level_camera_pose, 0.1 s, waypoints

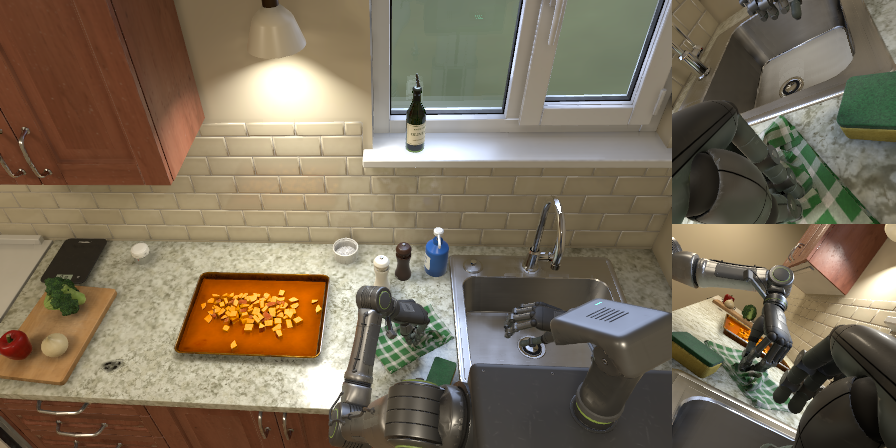R 430 1304 895, -59 79 16, -76 -62 21, 40, tips 18 26 148, 25 84 149, 5 84 149, -15 85 145, -33 88 130. L 141 1354 936, 0 100 0, -95 0 -31, 0, tips 17 -47 149, 25 -62 150, 4 -60 150, -14 -58 145, -33 -60 130. Camera 2292, -4 68 73, 100 7 0
R607826474441579516424438521040t500500500i500500500m500500500r500500500l500500500 L535839484500600500405500469000t500500500i500500500m500500500r500500500l500500500

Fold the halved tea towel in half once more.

R607826474440579516424438521040i500499501 L535836485500600499408500462000t502486495i499509497m500503498r500499500l500499500
